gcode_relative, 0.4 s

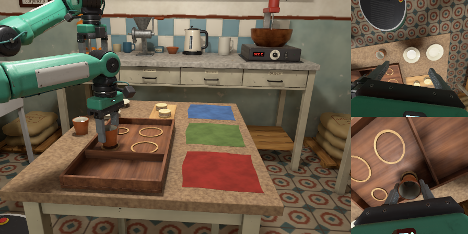R 587 174 50, 0 0 -100, 0 -100 0, 53. L 375 401 232, 0 0 -100, 0 100 0, 110. Base. Camera 1058 -435 373, -37 87 -34, 92 39 1

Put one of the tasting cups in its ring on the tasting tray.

T1 G91 G1 X-0.4 Y1.2 Z-8.6 A0.0 B0.0 C0.0 S49.6
